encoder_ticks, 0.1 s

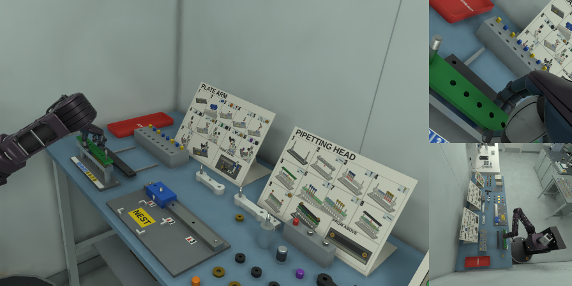R joints 139 41 -124 137 79 -70 98, 412 -111 103, -1 -2 -100, 100 -8 -1, 28, tips 12 18 105, 20 58 105, 5 58 105, -9 35 47, -18 35 43. Torso joints 531. Base. Camera -198 -1293 800, 65 61 -45, 71 -70 7
3632,2517,641,3604,2941,1255,3165,28,12,18,105,20,58,105,5,58,105,-9,35,47,-18,35,43,531,0,0,2048

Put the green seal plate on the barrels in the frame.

3633,2513,633,3605,2937,1261,3171,13,13,28,102,19,52,104,5,54,103,-9,35,47,-18,35,42,531,0,0,2048
